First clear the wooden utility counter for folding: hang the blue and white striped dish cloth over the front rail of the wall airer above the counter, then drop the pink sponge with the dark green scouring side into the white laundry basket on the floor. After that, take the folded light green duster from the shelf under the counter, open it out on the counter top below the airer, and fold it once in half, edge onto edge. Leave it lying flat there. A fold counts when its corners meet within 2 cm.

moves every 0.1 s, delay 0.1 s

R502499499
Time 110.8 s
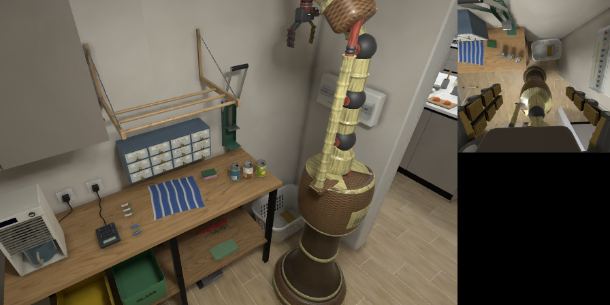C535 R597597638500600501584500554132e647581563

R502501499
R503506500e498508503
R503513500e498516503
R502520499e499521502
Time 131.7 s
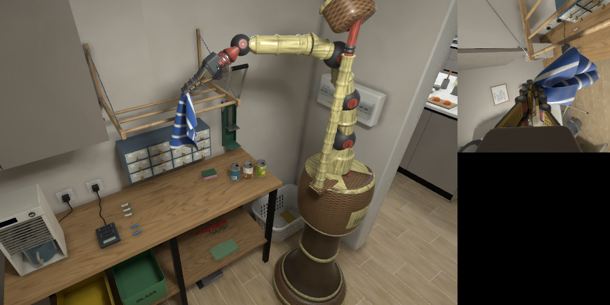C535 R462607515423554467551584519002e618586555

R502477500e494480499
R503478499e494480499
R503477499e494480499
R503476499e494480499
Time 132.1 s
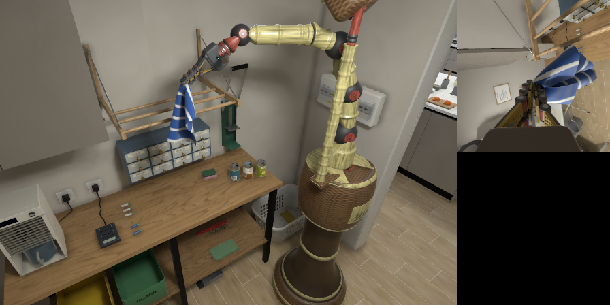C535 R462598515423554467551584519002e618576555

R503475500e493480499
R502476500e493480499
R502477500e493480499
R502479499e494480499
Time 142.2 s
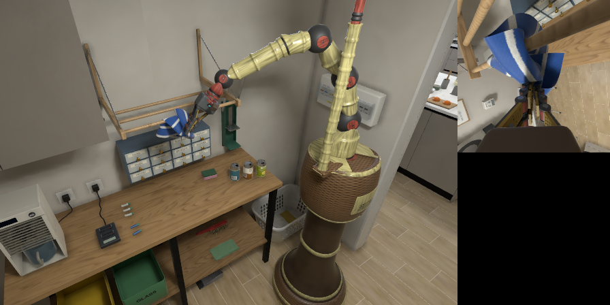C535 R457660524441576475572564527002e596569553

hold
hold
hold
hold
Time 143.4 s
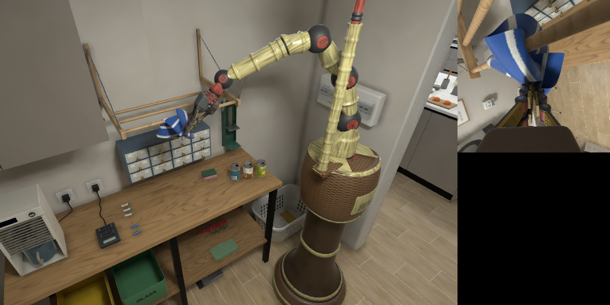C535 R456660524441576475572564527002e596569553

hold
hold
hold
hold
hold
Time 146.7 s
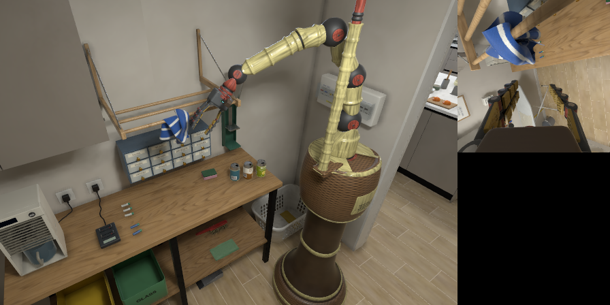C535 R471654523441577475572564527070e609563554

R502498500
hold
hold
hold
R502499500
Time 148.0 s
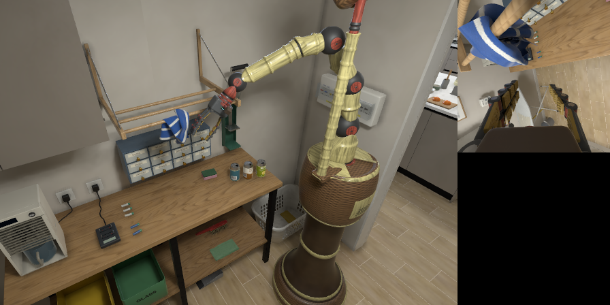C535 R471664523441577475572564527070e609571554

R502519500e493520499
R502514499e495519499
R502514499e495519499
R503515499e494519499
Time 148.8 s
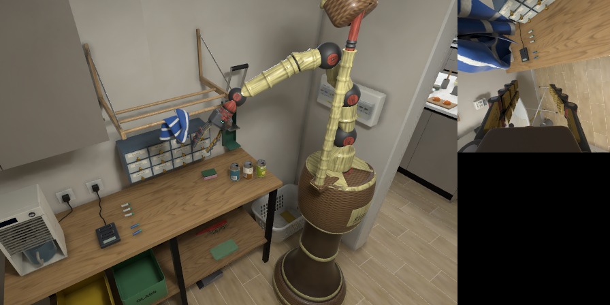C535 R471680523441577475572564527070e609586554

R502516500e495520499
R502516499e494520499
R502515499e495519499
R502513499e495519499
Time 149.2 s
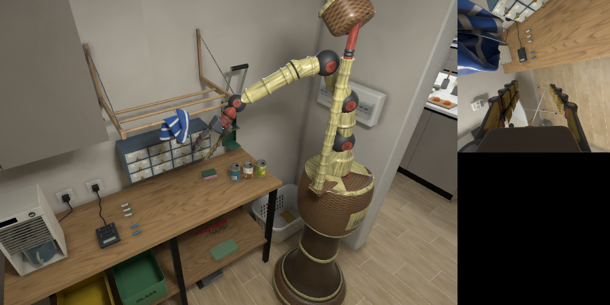C535 R471688523441577475572564527070e609594554

R502515500e495519499
R502515500e495519499
R502516500e494519499
R502515500e495519499
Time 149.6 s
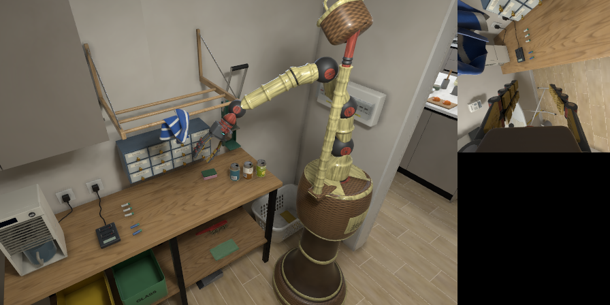C535 R471695523441577475572564527070e609601554

R502514500e495519499
R502515500e495519499
R502515499e495519499
R502515499e495519499
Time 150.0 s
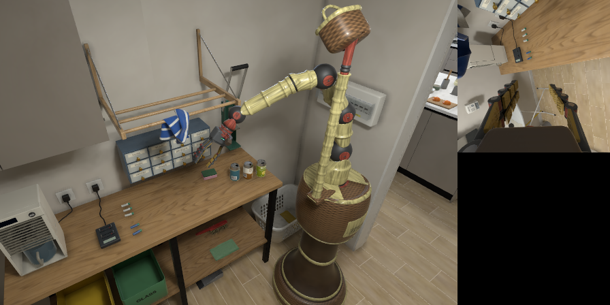C535 R471703523441577475572564527070e609609554

R502516499e495519499
R502515500e495519499
R502514500e495519499
R502515500e495519499
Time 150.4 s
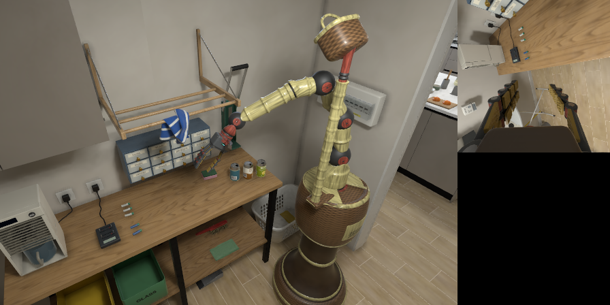C535 R471710523441577475572564527070e609616554

R502515500e495519499
R502515500e495519499
R502515500e495519499
R502515499e495519499
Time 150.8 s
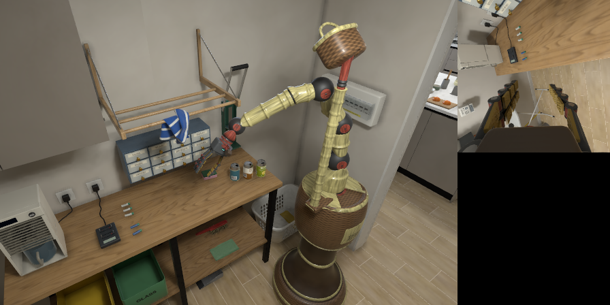C535 R471717523441577475572564527070e609624554

R502515499e495519499
R502516500e494519499
R502515500e495518499
R501514500e495518499
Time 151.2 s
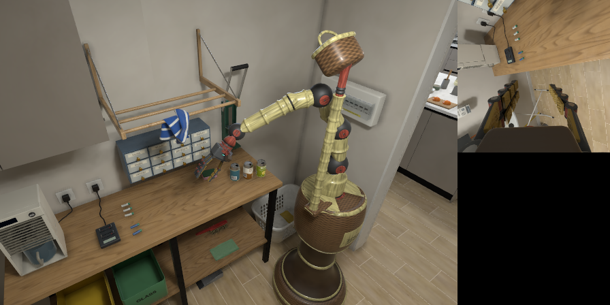C535 R471725523441577475572564527070e609631554

R501513499e495518499
R502514499e495518499
R502514500e495518499
R502514500e495518499
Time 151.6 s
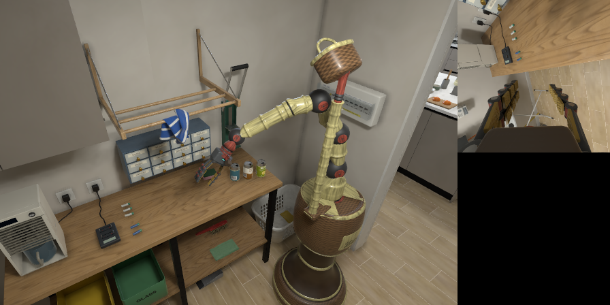C535 R471732523441577475572564527070e609638554

R502514500e495518499
R502514500e495518499
R502514500e495518499
R501514499e495518499
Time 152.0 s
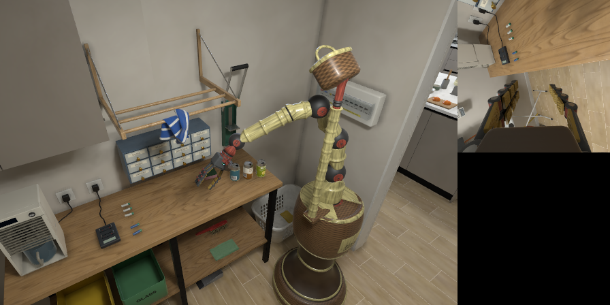C535 R471739523441577475572564527070e609645554

R501513499e495518499
R502514500e495518499
R502514500e496518499
R502515500e495518499
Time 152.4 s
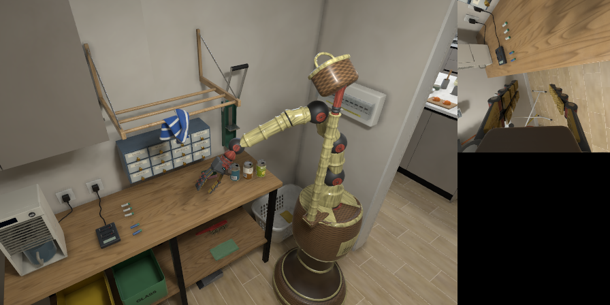C535 R471746523441577475572564527070e609652554

R502514500e495518499
R502513500e496518499
R501510499e497518499
R501506499e497515499
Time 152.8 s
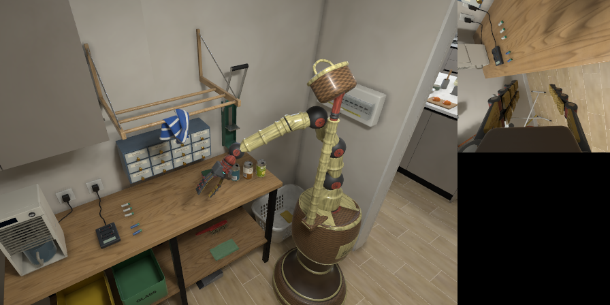C535 R471753523441577475572564527070e609659554

R502503500e496509499
hold
hold
hold
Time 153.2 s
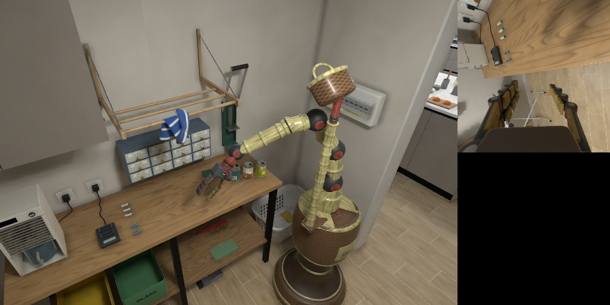C535 R471754523441577475572564527070e609663554

R501500501501500500540
R502501511503500499540
R503503523506501497540
R504506536509502494540
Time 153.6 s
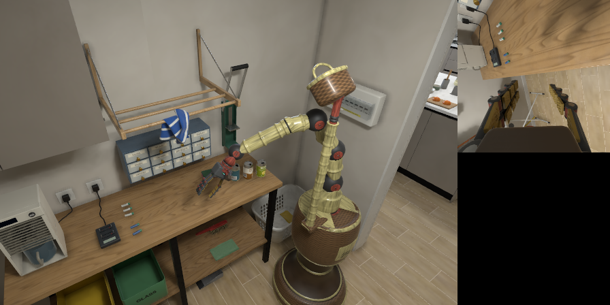C535 R471755527442578478573562529071e609663554

R504508545512502492540
R504508550513503492540
R505508550513503492537
R505508550514503492500
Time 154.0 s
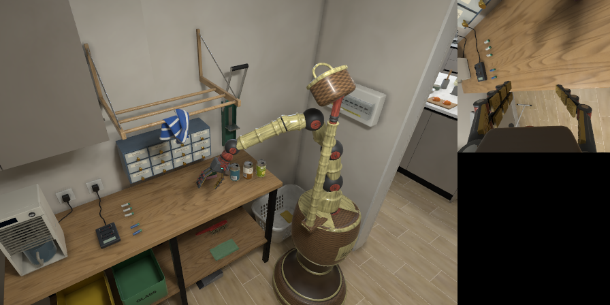C535 R472759546450587493580549535102e606664557

R505508550514503492500
R504508551514503492500
R505508551514503492500
R505509551514503491500
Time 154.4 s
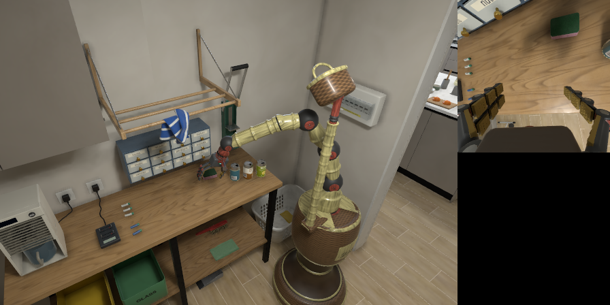C535 R473763568461591512586531540126e600666559

R505509550514503491500
R504510550515503492500
R503512549515503492500
R502518546513503493500
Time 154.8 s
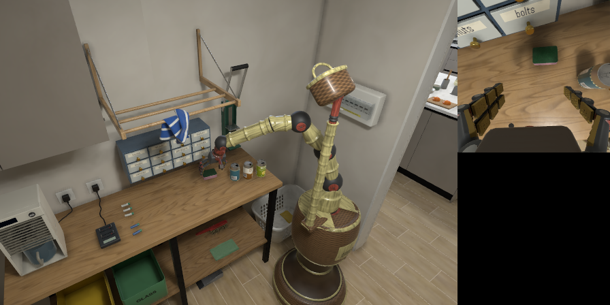C535 R474769590474591532590511541126e593670562

R499525542510502494500
R498530535507501497500
R496531529
R497526519
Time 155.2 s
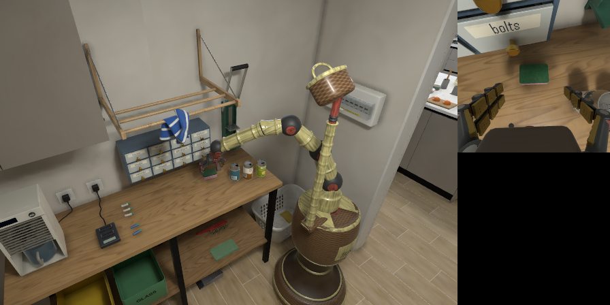C535 R472781608482588544592500539126e583677566

R499519511
R500509504
R501501501
hold
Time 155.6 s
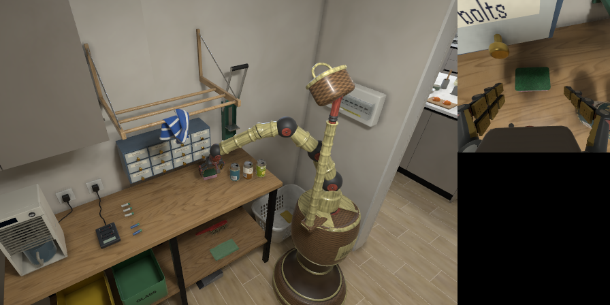C535 R471788612481588544592500539126e578681569

hold
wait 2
R500499500
R499499500
R499499499
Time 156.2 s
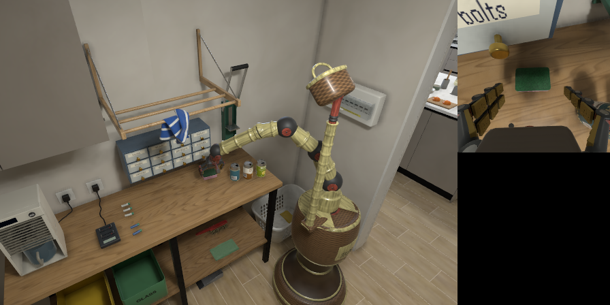C535 R471788612481588544592500539126e578682569

R500499499
hold
hold
R501499501
R500505504
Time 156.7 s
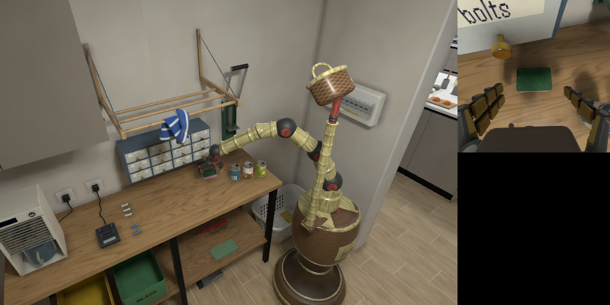C535 R470788612481588544592500539126e578682569

R498512508
R496517511500501500500
R496517512
R497515510500501500500
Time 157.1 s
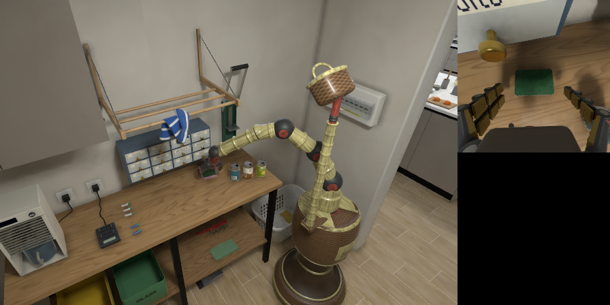C535 R469794615481588544592500539126e574685571

R498511507
R500505504
hold
hold
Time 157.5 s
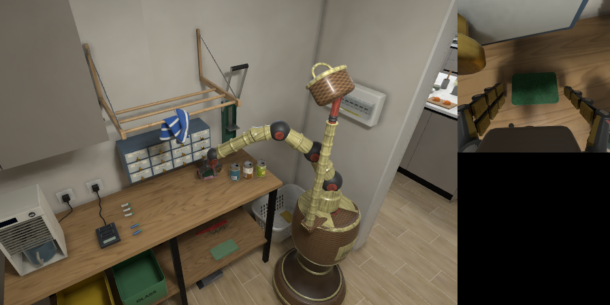C535 R467800619482588544593500538126e571689573

R502498499500500500460
R501499500500500500460
R501498500500500500460
hold
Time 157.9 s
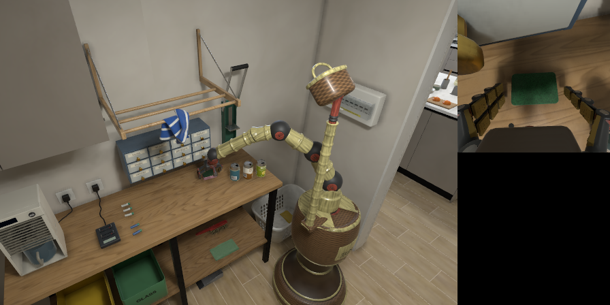C535 R467800619482588544593500538126e571689573

hold
R501498499500500501460
R501498499500500501460
R502498500500500500467
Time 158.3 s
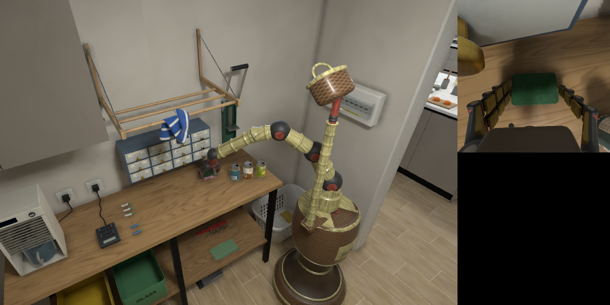C535 R467799619482588544593500538103e571689573

hold
R501499500
hold
hold
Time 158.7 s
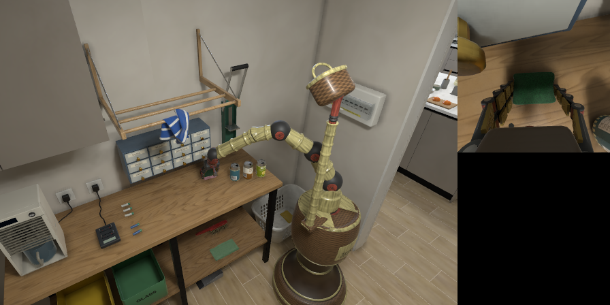C535 R467799619482588544593500538081e571689573

R502500500500500500492
hold
hold
R502501500500500500490
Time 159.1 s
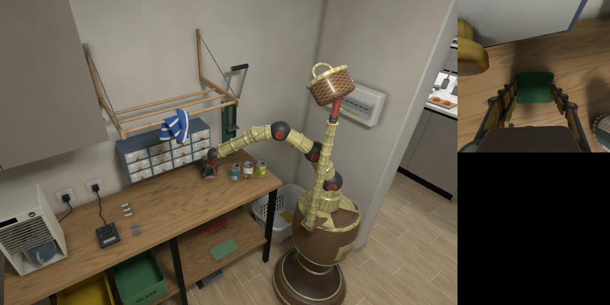C535 R467799619482588544593500538070e571689573

R502501500500500500490
R502501501500500500505
R502501501500500500506
hold
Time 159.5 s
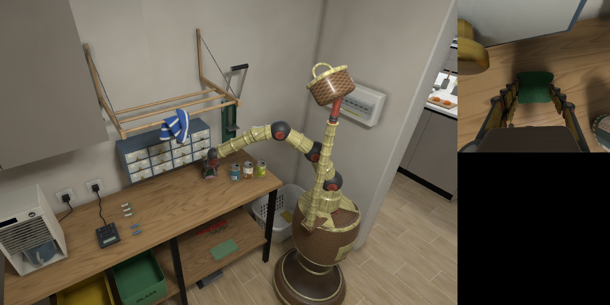C535 R467799619482588544593500538064e571689573

hold
hold
hold
R502500500500500500496
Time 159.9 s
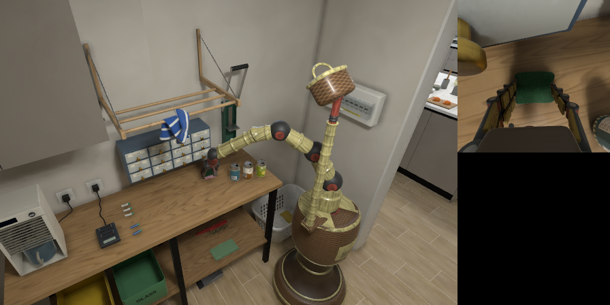C535 R467799619482588544593500538073e571689573

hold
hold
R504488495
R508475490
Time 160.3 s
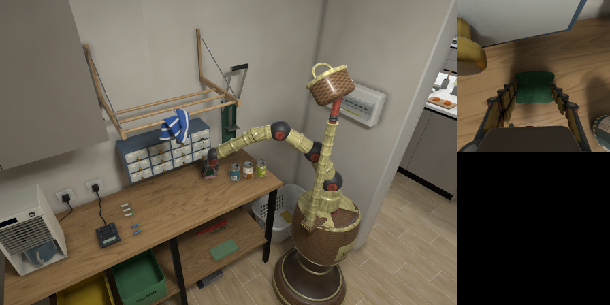C535 R467799619482588544593500538071e571689573

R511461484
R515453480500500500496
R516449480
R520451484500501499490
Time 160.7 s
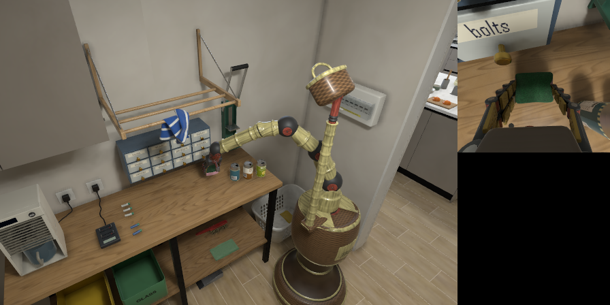C535 R472782612481587545592501538076e580680569

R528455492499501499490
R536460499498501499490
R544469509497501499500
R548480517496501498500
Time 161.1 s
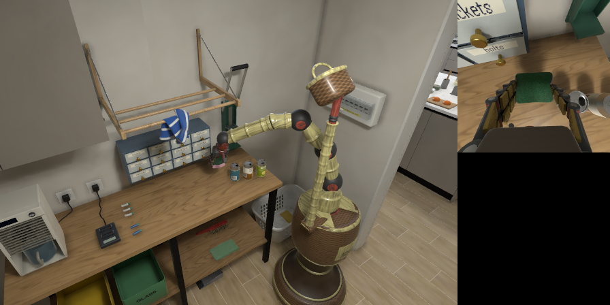C535 R485764609481588543593501538075e594670566

R550489523496502498500
R549494526496502498500
R549496527497502498500
R549496527497502498490
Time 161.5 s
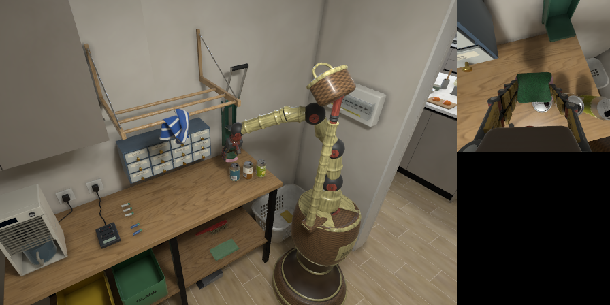C535 R506761620484591538593501536068e611662569

R549496526497501498505
R549496526497501498506
R549496526497502498500
R549496526497502498500
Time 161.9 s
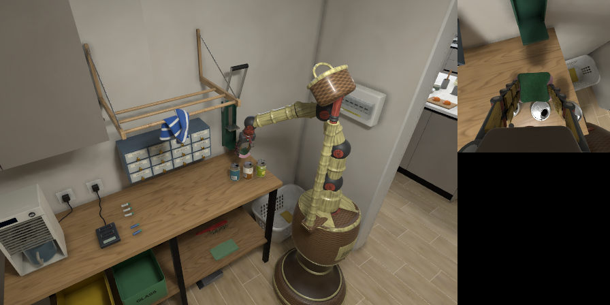C535 R526760632486593534594501535068e624658570

R548496527497501498497
R548496527497501498500
R548499527497502498500
R548502528497502498500
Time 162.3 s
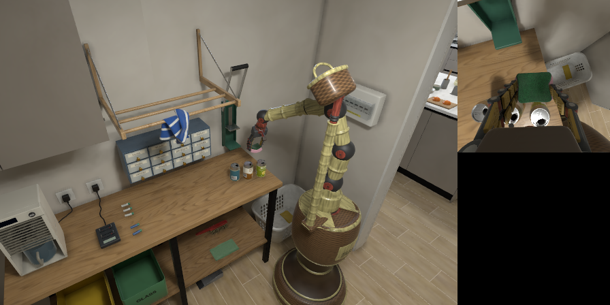C535 R547759644488595530594501533070e635656569

R547505529497501498500
R546509529497501498500
R545514530497502498500
R543517530497502498496
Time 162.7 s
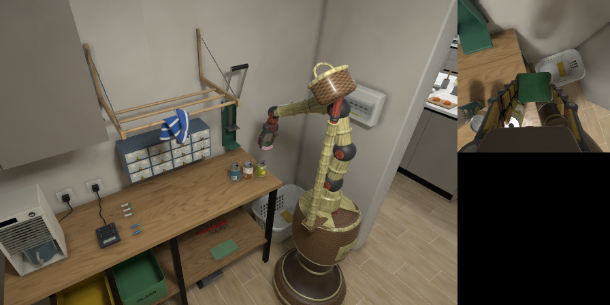C535 R566762657490596525595502532070e640656569

R540521530497501498509
R538524530497501498500
R537527530497502498490
R534530530497501498500
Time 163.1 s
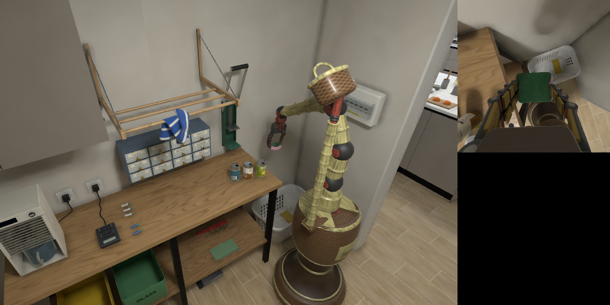C535 R583772670493598519595501530071e638657577

R532533530498501498508
R528533527498501499500
R517521516499501499500
hold
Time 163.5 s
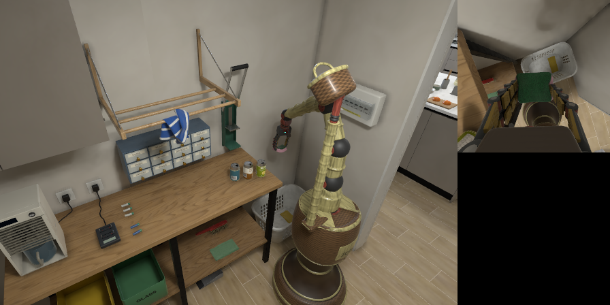C535 R595787683494599514596501529071e635662591

hold
R500498498
hold
hold
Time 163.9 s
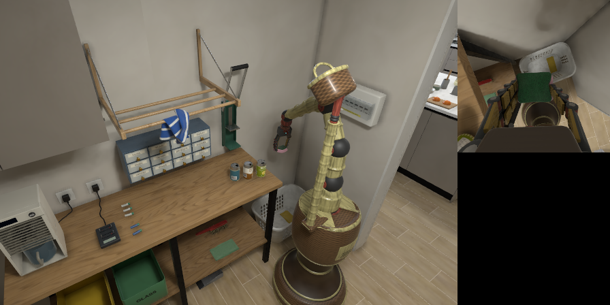C535 R596787683495599515596500528071e635662592

hold
hold
hold
R511516510499500500500
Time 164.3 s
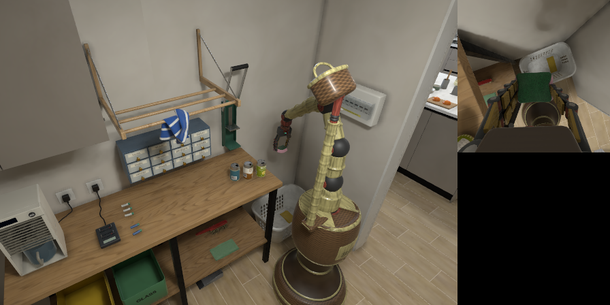C535 R595787683495599515596500528071e635662592

R521534520497501499500
R524545523496501499500
R522546521497501499500
R520548517
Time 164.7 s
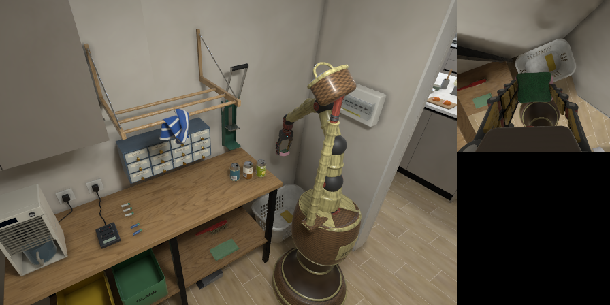C535 R603802692497599510596501527071e633668605

R518552514
R515557511501500500500
R512560509
R508562506
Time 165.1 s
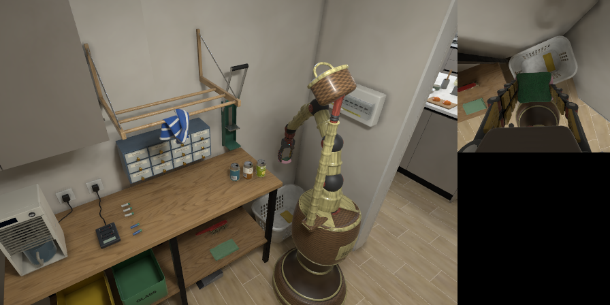C535 R610826698497600509596501527071e632679621

R505563503
R504563500
R503563499
R502562499
